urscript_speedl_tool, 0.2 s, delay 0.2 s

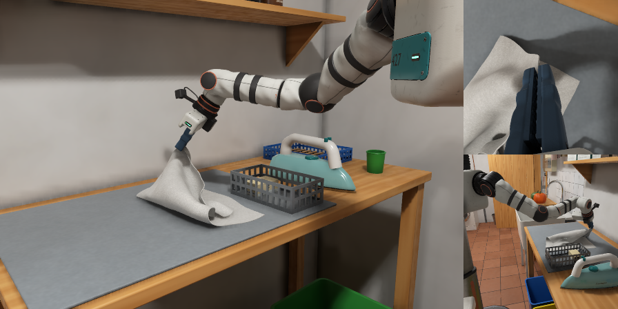R -143 184 1030, -57 81 15, 19 -5 98, 2. Camera 317, 0 20 98, 100 1 0

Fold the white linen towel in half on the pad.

speedl(in_tool([-0.103, 0.052, 0.089, -0.15, 0.03, 0.20]), a=5)
rq_move(255)
